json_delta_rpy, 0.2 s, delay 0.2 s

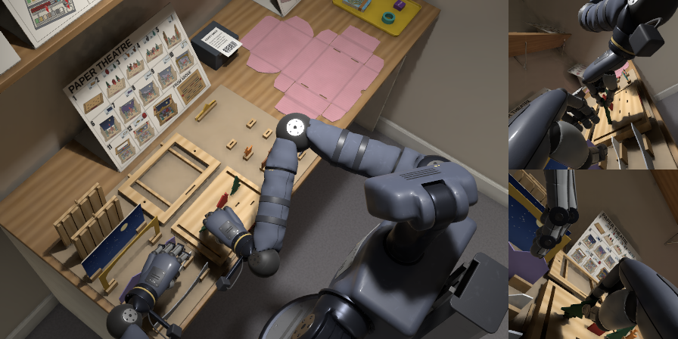R 465 86 928, 49 -21 -85, 86 -7 51, 0, tips 15 38 124, 16 52 126, 7 44 65, -10 42 58, -22 41 52. L 447 218 947, 10 -53 -84, -17 83 -54, 31, tips 15 -24 124, 21 -70 126, 4 -70 126, -12 -71 122, -27 -72 109. Base. Camera 83 539 2194, 27 -45 -85, -80 -60 7

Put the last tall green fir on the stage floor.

{"right": {"position": {"x": 5.7, "y": 2.7, "z": 1.6}, "rotation": {"roll": 0.3, "pitch": 4.7, "yaw": 0.1}}}
